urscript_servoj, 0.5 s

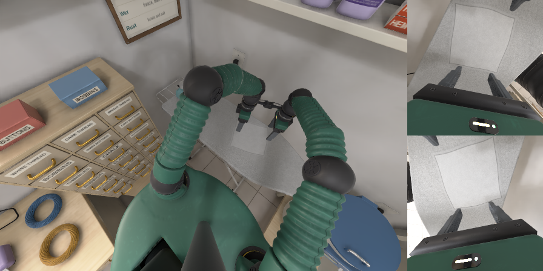R joints -13 57 22 52 -20 73 -82, 598 33 989, 0 0 -100, 91 41 0, 75. L joints 8 33 13 95 -9 53 -58, 529 185 991, 0 0 -100, -91 -41 0, 75. Torso joints 669. Base. Head 43 62. Camera 81 46 1637, 34 32 -88, 69 -73 0
servoj([-0.2331, 1.0010, 0.3916, 0.9152, -0.3416, 1.2763, -1.4352]) # right
rq_move(81) # right
servoj([0.1394, 0.5766, 0.2248, 1.6520, -0.1546, 0.9250, -1.0081]) # left
rq_move(81) # left
set_torso([0.669])
set_base([0.000, 0.000, 0.0000])
set_head([0.7572, 1.0789])

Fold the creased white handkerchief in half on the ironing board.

servoj([-0.2359, 1.1031, 0.3722, 0.9470, -0.3619, 1.1403, -1.4337]) # right
servoj([0.1211, 0.7148, 0.1966, 1.6749, -0.1856, 0.7677, -0.9792]) # left
set_base([0.000, 0.000, 0.0003])
